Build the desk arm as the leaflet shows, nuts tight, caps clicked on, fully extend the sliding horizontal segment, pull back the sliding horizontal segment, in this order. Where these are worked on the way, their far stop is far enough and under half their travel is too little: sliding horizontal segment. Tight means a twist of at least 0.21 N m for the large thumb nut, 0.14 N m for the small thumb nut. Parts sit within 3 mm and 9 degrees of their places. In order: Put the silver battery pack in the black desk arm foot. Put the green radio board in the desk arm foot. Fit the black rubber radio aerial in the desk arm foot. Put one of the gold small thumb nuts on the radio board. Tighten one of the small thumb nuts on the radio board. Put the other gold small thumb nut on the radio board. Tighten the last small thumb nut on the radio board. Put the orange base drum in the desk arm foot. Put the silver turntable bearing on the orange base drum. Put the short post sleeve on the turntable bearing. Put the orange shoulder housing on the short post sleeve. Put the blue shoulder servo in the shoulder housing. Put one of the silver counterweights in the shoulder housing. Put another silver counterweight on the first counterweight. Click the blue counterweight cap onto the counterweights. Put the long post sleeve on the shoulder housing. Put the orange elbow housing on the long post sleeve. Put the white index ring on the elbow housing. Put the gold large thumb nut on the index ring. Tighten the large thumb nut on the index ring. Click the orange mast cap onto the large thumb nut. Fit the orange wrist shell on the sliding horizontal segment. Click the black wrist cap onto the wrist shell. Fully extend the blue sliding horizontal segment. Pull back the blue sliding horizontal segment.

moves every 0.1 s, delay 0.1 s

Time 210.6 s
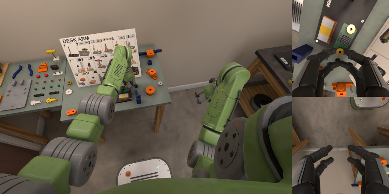C560 R576664341496598519401499483039t519472647i518528647m482527647r482473647e549633265 L473685378501600502445499583014t518514647i518483646m482494643r482505643e459609300

L499505498
L499504498
hold
hold
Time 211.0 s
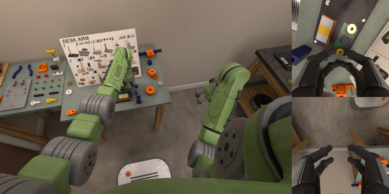C560 R576664341496598519401499483039t519472647i518528647m482527647r482473647e549633265 L473686378501600503445498583014t518514647i518484646m482494643r482505643e459610301

L500501495500523500500i500521491m500511495r500489495
L501501491499547500500t500486494i500519492m500509496r500491496
L501501489500559500500t500487495i500517494m500507497r500493497
L499502488500559500500t501488495i500516494m500506497r500494497
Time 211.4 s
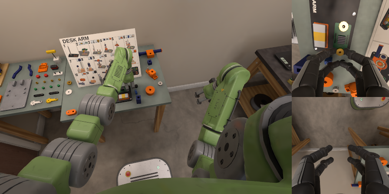C560 R576664341496598519401499483039t519472647i518528647m482527647r482473647e549633265 L474686375502600502493499600015t518514647i518484646m482494643r482505643e459610299

L497502489500553500500t501489496i500515495m500505498r500495498
L496502490499544500500i500514495
L496502493499526500500m500504498r500496498
Lt499489496i500512496r500496499
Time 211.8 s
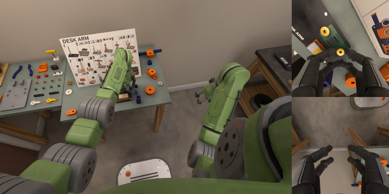C560 R576664341496598519401499483039t519472647i518528647m482527647r482473647e549633265 L474686372502600500551499586015t519515647i518484646m482493644r482505643e459609297

L498502497500502500500i500511497m500503499r500497499
Lt500490496i500510497
Lt500490496m500502499r500498499
L499499499500500500500i500510497m500502499
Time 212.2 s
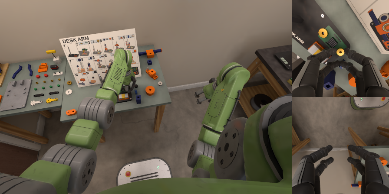C560 R576664342496598519401499483039t519472647i518528647m482527647r482473647e549633265 L474686372502600501552498585015t518515647i518484647m482493644r482506644e459610297

hold
hold
hold
L499499499
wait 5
